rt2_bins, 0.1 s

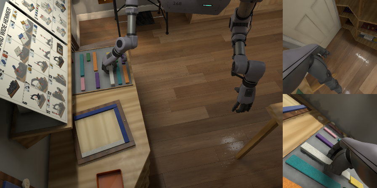R 51 -431 838, 0 0 -100, 35 -94 0, 21, tips 15 28 124, 22 64 126, 5 64 125, -11 40 62, -27 37 56. L 223 299 916, -38 0 -92, -92 -1 38, 96, tips 15 12 123, 26 -105 124, 5 -106 125, -16 -106 122, -40 -102 103. Base. Camera 909 -80 1881, -56 -10 -82, -15 99 -3

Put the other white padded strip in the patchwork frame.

0 142 126 135 125 128 130 238 128 128 128 128 128 128 128 128 128 128 129 128 128 129 127 128 128 128 128 128 128 0 128 128 128 128 128 128 128 128 128 128 128 128 128 128 128 128 128 128
